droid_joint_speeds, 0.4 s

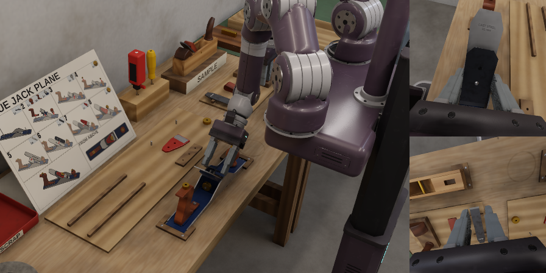R joints 15 30 28 122 1 0 -16, 319 -258 1015, 0 0 -100, 0 100 0, 28. L joints -47 49 57 70 -40 49 -5, 281 109 922, 0 71 -71, 100 0 0, 51. Torso joints 894. Base. Camera -217 1101 1836, 38 -71 -59, -86 -51 5

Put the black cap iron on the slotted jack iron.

[0.00, 0.00, 0.00, 0.00, 0.00, 0.00, 0.00, 0.70, 0.01, 0.01, 0.02, -0.01, -0.04, -0.02, 0.04, 0.57, 0.000, 0.000, 0.000, 0.000]
